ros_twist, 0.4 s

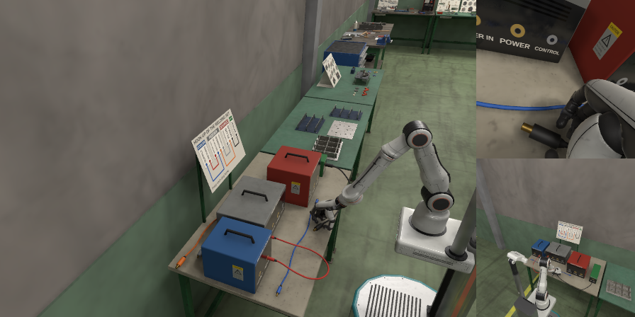R 559 109 5, 2 18 -98, 88 -47 -7, 23, tips 24 36 155, 24 97 157, 9 62 105, -14 57 94, -30 55 85. Base. Camera 305 1560 1318, 39 -76 -52, -90 -44 -3

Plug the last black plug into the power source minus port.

twist: {linear: {x: 0.000, y: -0.001, z: -0.024}, angular: {x: 0.00, y: 0.00, z: 0.00}}
gripper: {position: 0.022}
thumb: {thumb_x: 0.000, thumb_y: 0.000, thumb_z: 0.000}
index: {index_x: 0.000, index_y: 0.000, index_z: 0.000}
middle: {middle_x: 0.000, middle_y: 0.000, middle_z: 0.000}
ring: {ring_x: 0.000, ring_y: 0.000, ring_z: 0.000}
little: {little_x: 0.000, little_y: 0.000, little_z: 0.000}
cmd_vel: {linear: {x: 0.000, y: 0.000}, angular: {z: 0.000}}
